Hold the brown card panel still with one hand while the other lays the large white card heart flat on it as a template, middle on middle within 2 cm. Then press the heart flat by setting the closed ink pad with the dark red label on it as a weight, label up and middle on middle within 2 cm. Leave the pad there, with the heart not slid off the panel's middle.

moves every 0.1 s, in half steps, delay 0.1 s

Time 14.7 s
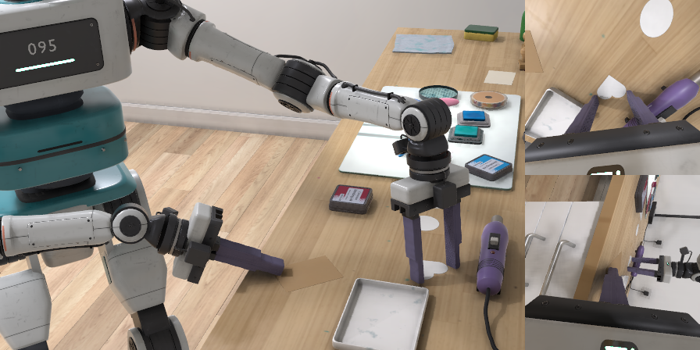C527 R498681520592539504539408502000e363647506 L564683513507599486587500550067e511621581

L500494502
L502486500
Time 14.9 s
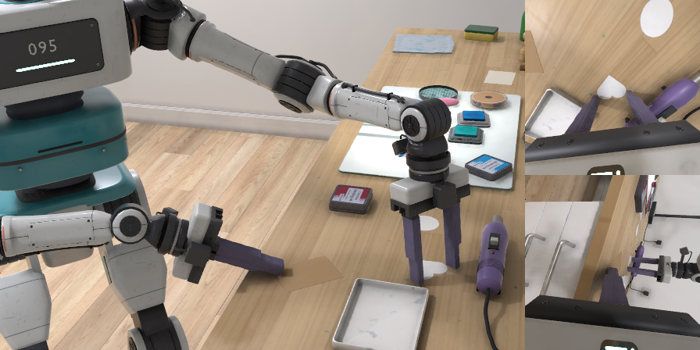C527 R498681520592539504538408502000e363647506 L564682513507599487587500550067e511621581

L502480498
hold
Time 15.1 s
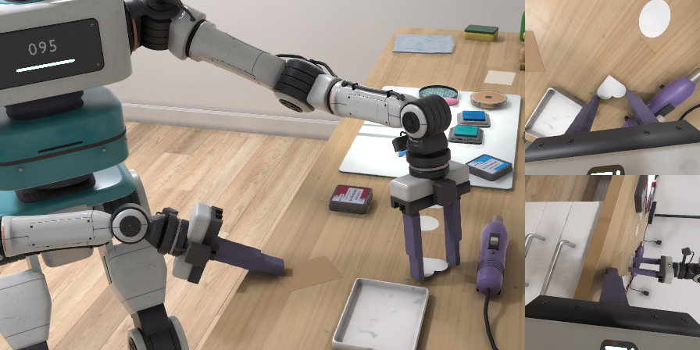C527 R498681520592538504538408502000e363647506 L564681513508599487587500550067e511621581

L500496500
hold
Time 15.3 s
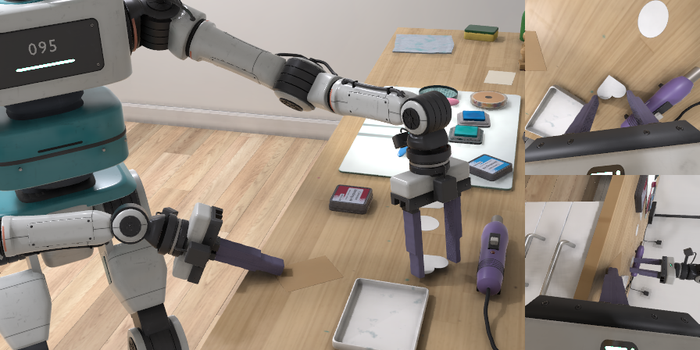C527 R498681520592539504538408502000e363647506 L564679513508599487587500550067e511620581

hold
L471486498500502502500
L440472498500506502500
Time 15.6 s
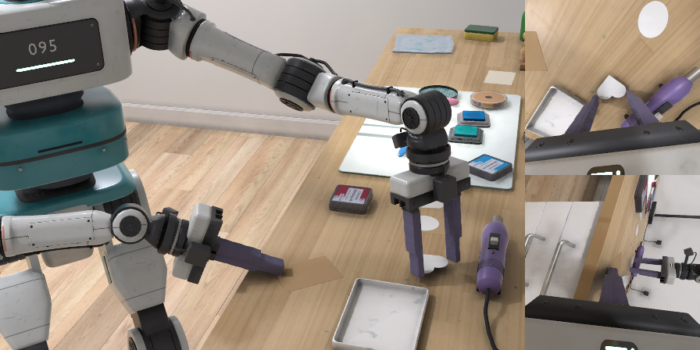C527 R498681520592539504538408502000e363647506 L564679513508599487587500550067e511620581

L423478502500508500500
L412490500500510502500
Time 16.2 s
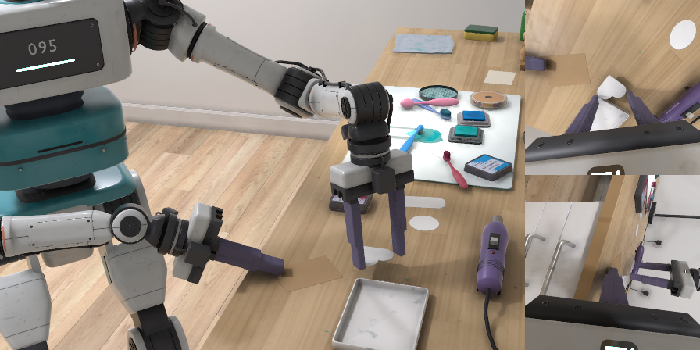C527 R498681520592538504538408502000e363647506 L538674512507599486591499541067e511629592

L407512497503508504500
L416522497502506502500
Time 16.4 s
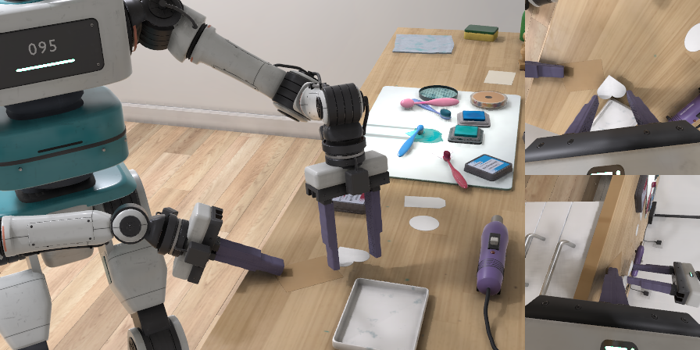C527 R498681520592538504538408502000e363647506 L527675512506599486593500538067e510632594

L438530499500504502500
L461534498
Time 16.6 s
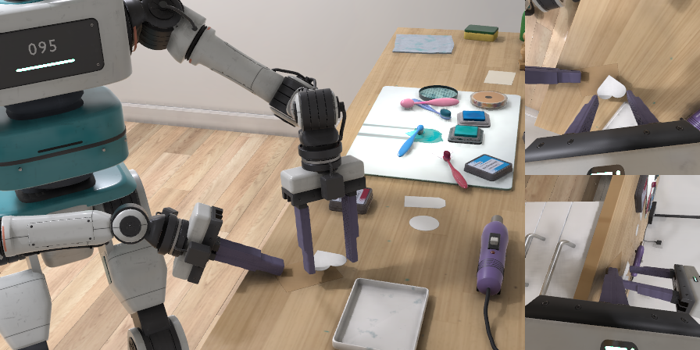C527 R498681520592538504538408502000e363647506 L518677512506599486593499536067e508634594

L481528498
L494518499
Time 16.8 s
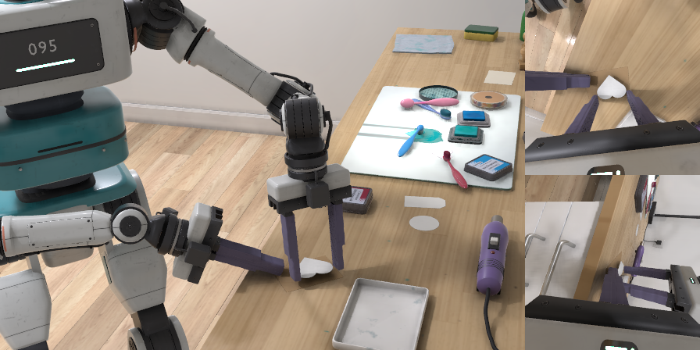C527 R498681520592539504538408502000e363647506 L513680512505599486594500535067e507637594

L500510500
hold
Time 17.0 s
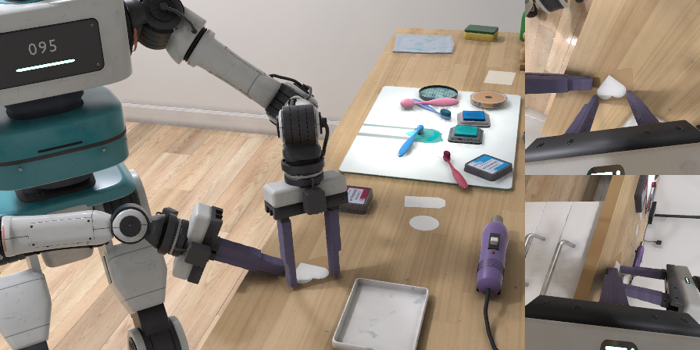C527 R498681520592539504538408502000e363647506 L512682512505599486594500535067e506637594

hold
L500502500500500500514
L500502500500500500510
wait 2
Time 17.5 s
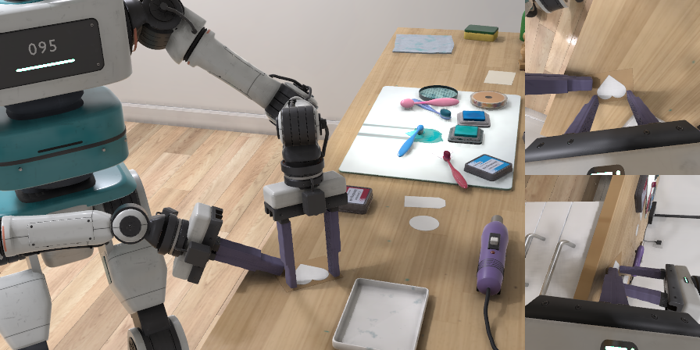C527 R498681520592539504538408502000e363647506 L512683512505599486594500535067e506638595

hold
hold
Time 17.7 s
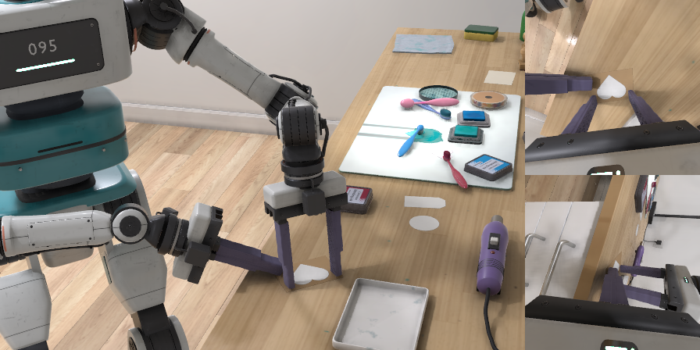C527 R498681520592539504538408502000e363647506 L512683512505599486594500535077e506638595

L502484502500502500500
L503450504502506500500
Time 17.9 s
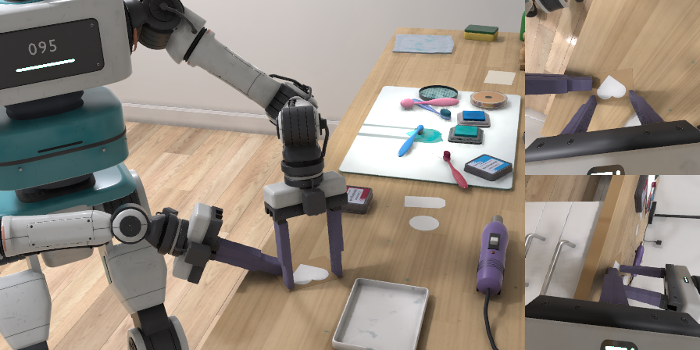C527 R498681520592539504538408502000e363647506 L512683512505599486594500535077e506638595

L509434523502514500521e531454512
L520448557504522501500e541444551
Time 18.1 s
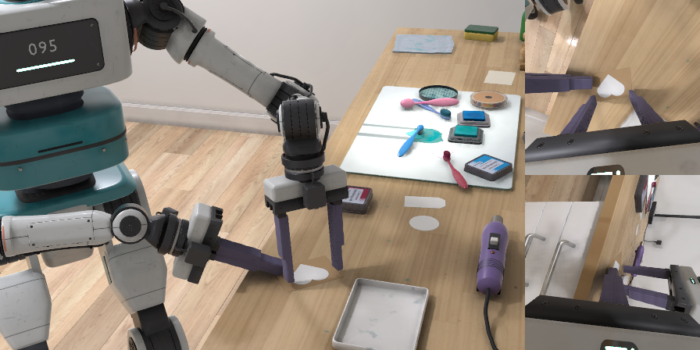C527 R498681520592539504538408502000e363647506 L513678512505599486594500533077e507636594

R500510500 L532468585507528503500e534454575
L534484593507530505500e524462585
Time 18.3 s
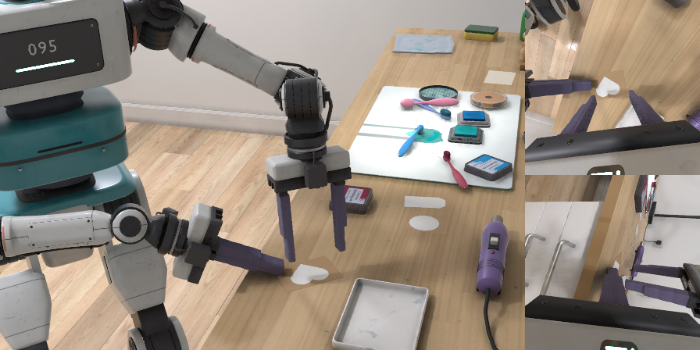C527 R498681520592538504538408502000e363647506 L515671518504599487597499525078e512630599

L535494597509530502500
L535496599508528500500
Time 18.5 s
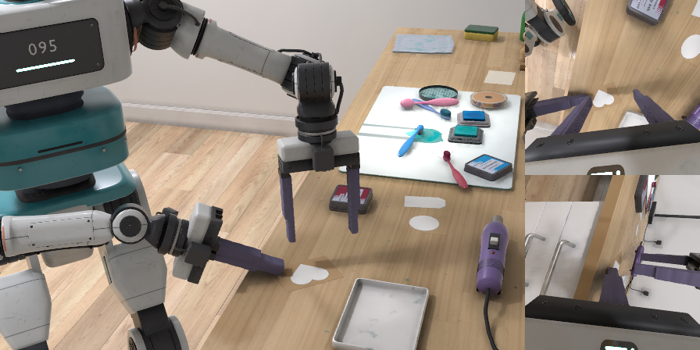C527 R498681520592538504538408502000e363647506 L518669528501599489599500514098e515625608

L535496599508528500500
L537496597508530500500
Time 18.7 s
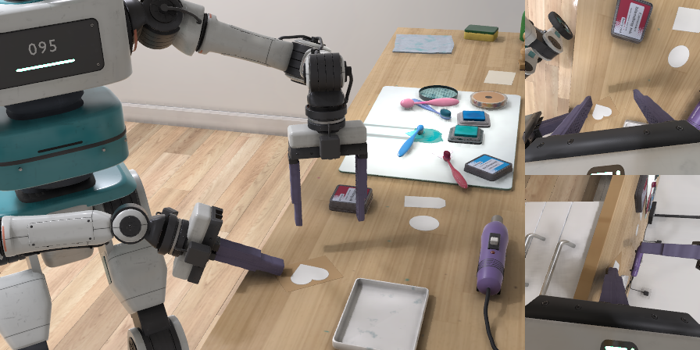C527 R498681520592538504538408502000e363647506 L522669539500600492600500503098e516620619

L537496597508530500500
L537494597508528500500
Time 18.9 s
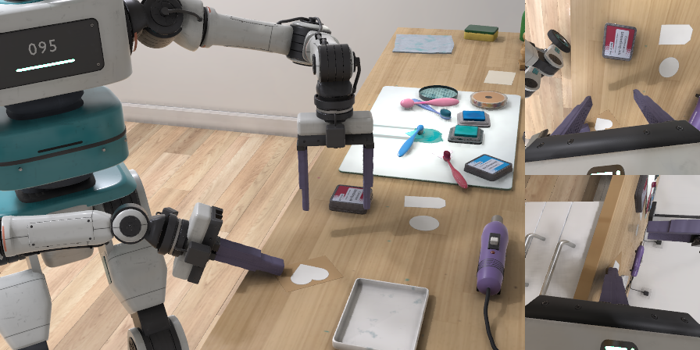C527 R498681520592538504538408502000e363647506 L526668550500600495600500491098e517612629

L534498595506528501500
L534506593506526499500e472354543
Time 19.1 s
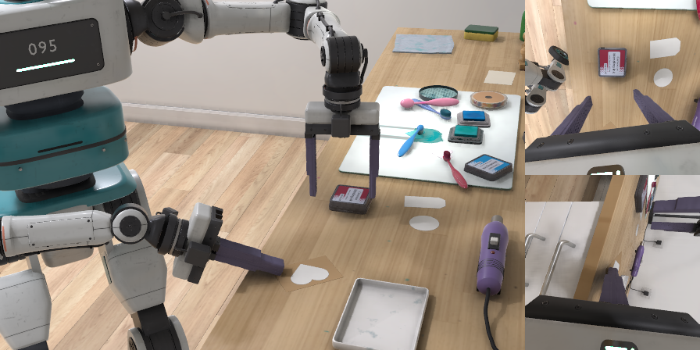C527 R498681520592538504538408502000e363647506 L529668560499600498598500480098e516599638

L528520574504518499500e476412521
L516540539e491472506
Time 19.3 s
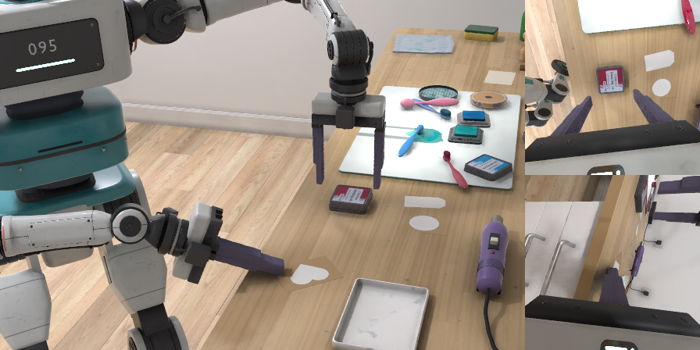C527 R498681520592538504538408502000e363647506 L533668571500600500595500470098e513582643

L505540513
R500510498 L501520504
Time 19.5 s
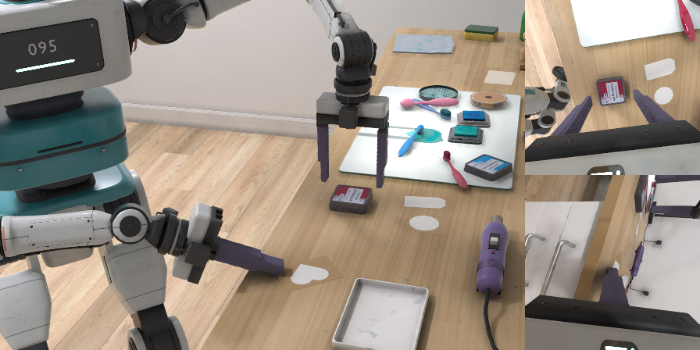C527 R498681520592538504538408502000e363647506 L535672575499600500594501467098e511578644

hold
hold
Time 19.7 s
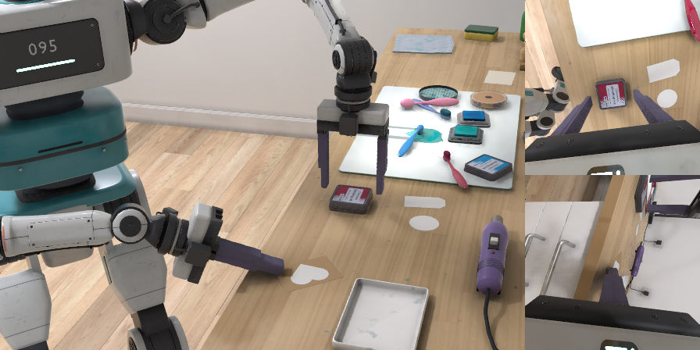C527 R498681520592538504538408502000e363647506 L535675576499600501594501467098e512579643

hold
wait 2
L502502498
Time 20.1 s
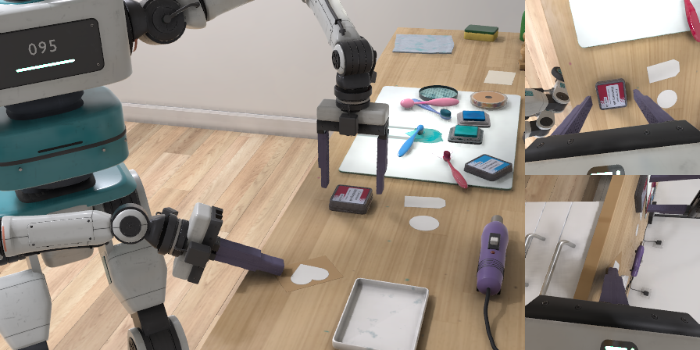C527 R498681520592538504538408502000e363647506 L535675576500600501595501467098e512579643

hold
hold
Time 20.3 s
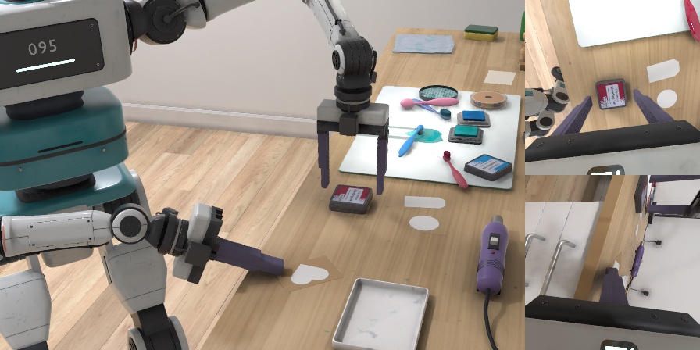C527 R498681520592538504538408502000e363647506 L535675576500600501595501467098e512579643

hold
L500522498
L498542498
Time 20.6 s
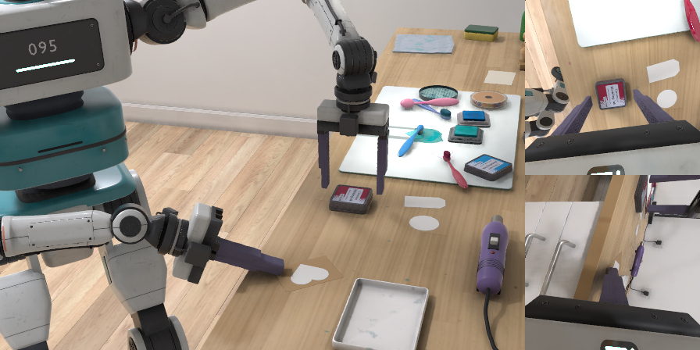C527 R498681520592538504538408502000e363647506 L535675576500600501595501467098e512579643

L498540498
L500528500
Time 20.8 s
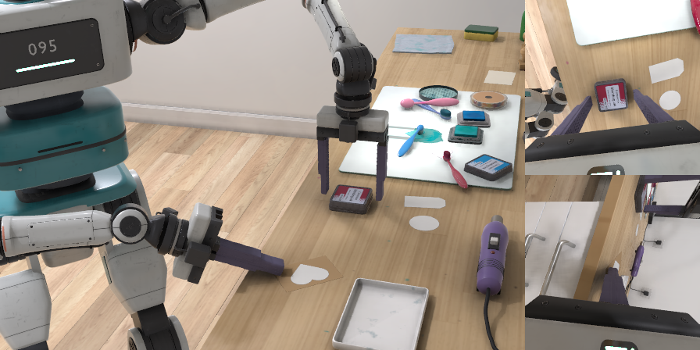C527 R498681520592538504538408502000e363647506 L534679576499600501595501467098e513582643

L500514500
hold
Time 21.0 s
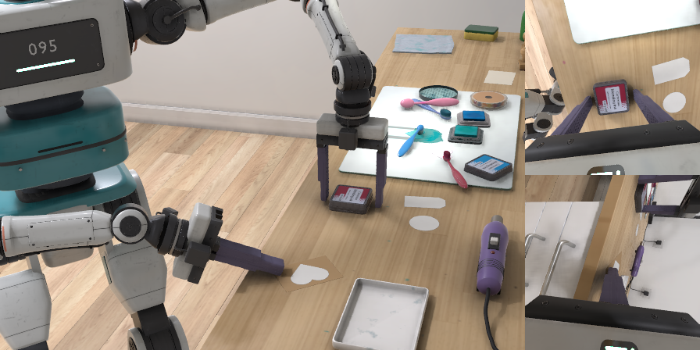C527 R498681520592538504538408502000e363647506 L534683576499600501595501467098e513584642

hold
L502500500500500500473
hold
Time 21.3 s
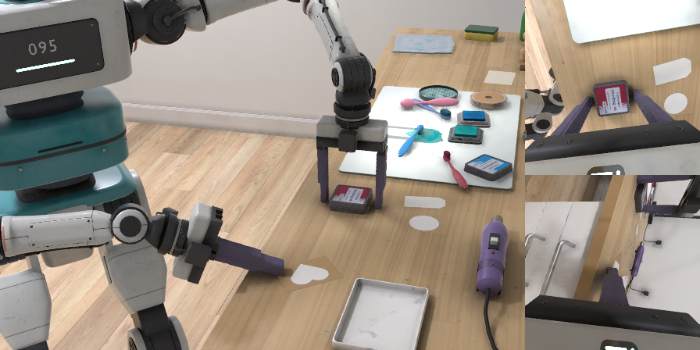C527 R498681520592538504538408502000e363647506 L534683576500600501595501467098e513584642

hold
hold
hold
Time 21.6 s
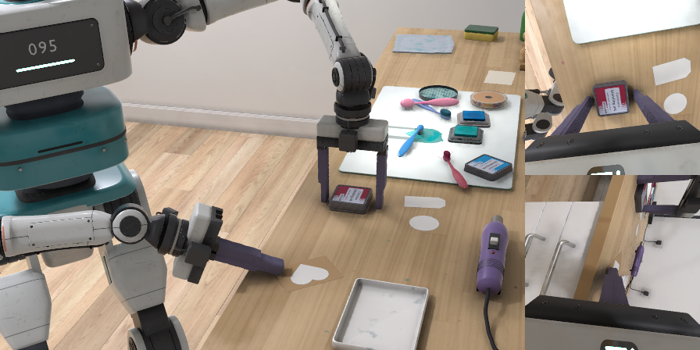C527 R498681520592538504538408502000e363647506 L534683576500600501595501467098e513584642

L500502498
L500500498
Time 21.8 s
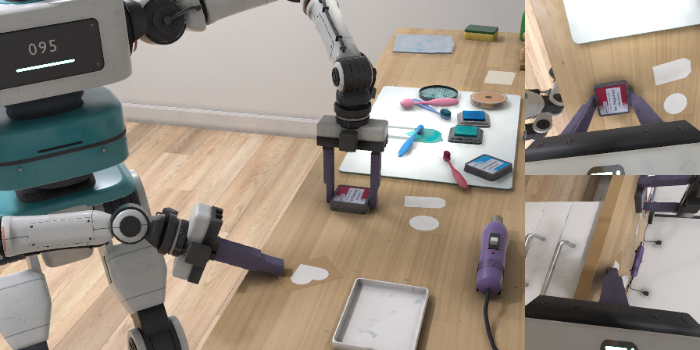C527 R498681520592538504538408502000e363647506 L534683576499600501595501467076e513584642

L500492500
L500484500
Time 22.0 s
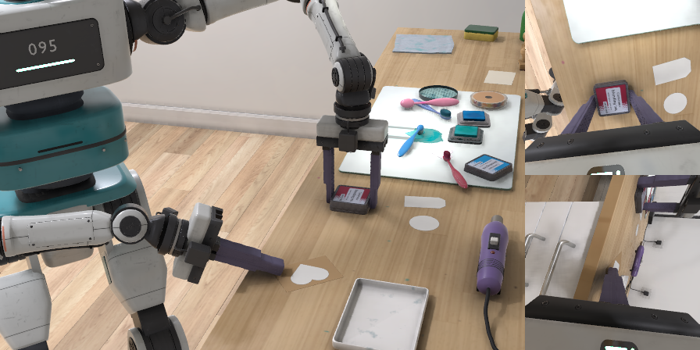C527 R498681520592538504538408502000e363647506 L534683575500600501595501467076e513584642

L500472500
L500466500
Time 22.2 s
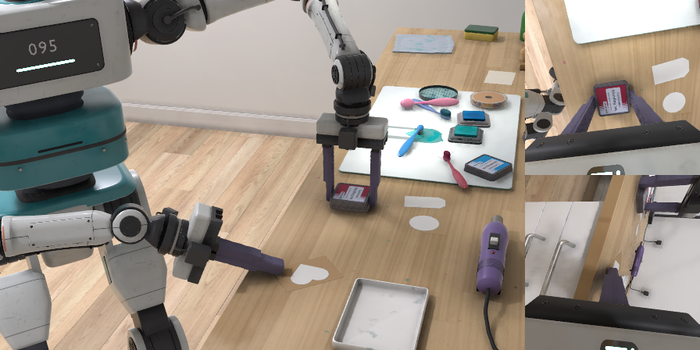C527 R498681520592538504538408502000e363647506 L534681575500600501595501467076e513583642

L500478500
hold
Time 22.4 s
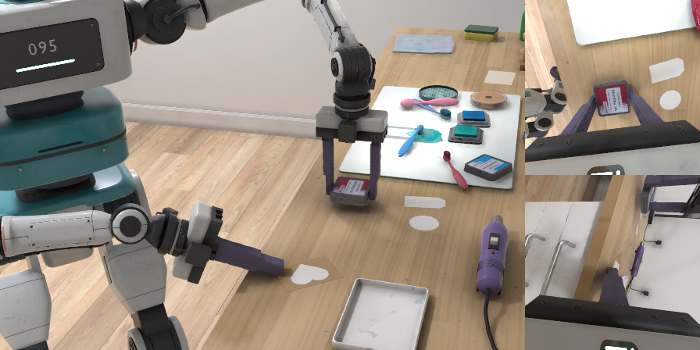C527 R498681520592538504538408502000e363647506 L534677575500600501595500467076e512581643

L500500500
hold
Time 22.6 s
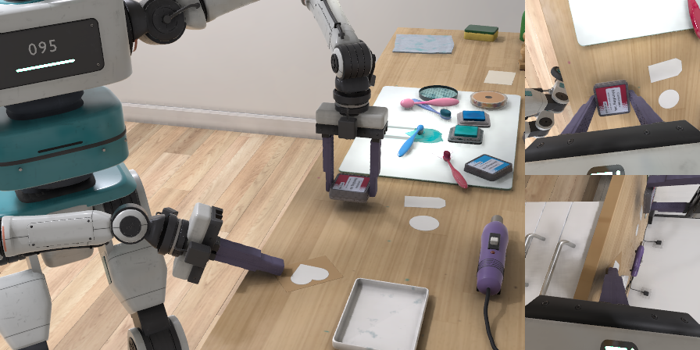C527 R498681520592538504538408502000e363647506 L534676575500600501595501467076e512580643

R498506498 L499500496500498500500
R491486498 L488492470500488500500
R477464499 L475486440502478500500
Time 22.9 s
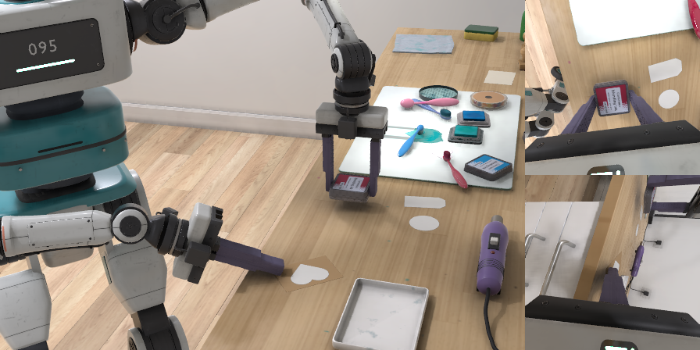C527 R498681520592539504539408502000e363647506 L534676575500600501595501468076e512580643

R454454497 L468488423502472500500
R434462497e439496472 L466496417500466500500
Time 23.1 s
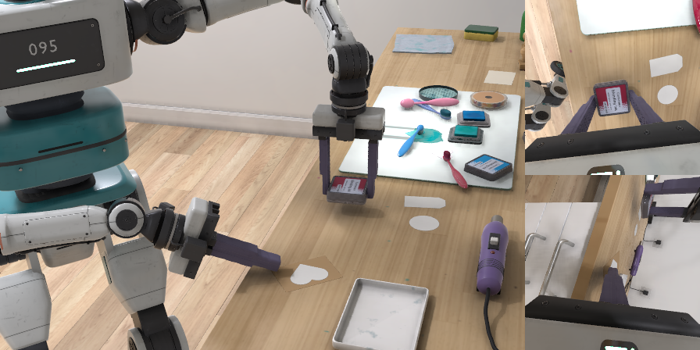C527 R496677520592539504539408502000e361647504 L531675569500600501597501476076e514589641

R428468497e433496473 L465500411500464498500
R432472498e436494479 L462502408500466498500
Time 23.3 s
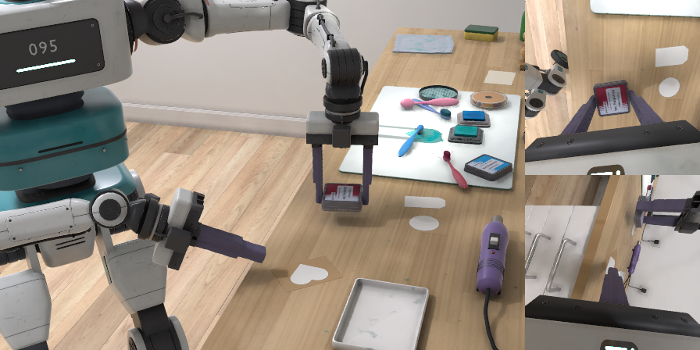C527 R489673520592540504540408502000e354646502 L528674560499600501599501488076e516606635

R445478499 L460502408500468500500e498570400
R461484498 L460500408500466500500e501532406
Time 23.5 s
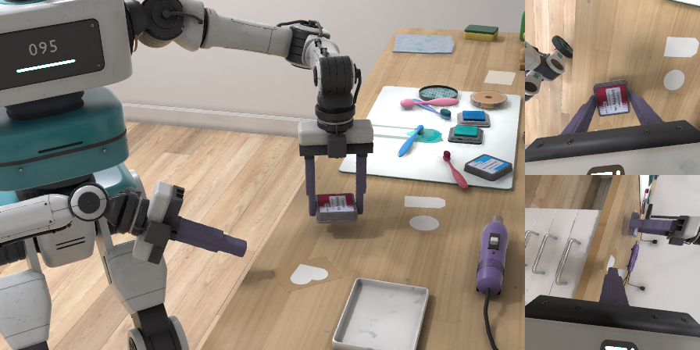C527 R481669519592540503540408502000e347646499 L524674550500600501600500502076e516619625

R479492498 L463500410498466500500e500514410
L463502412498468500500e497504417
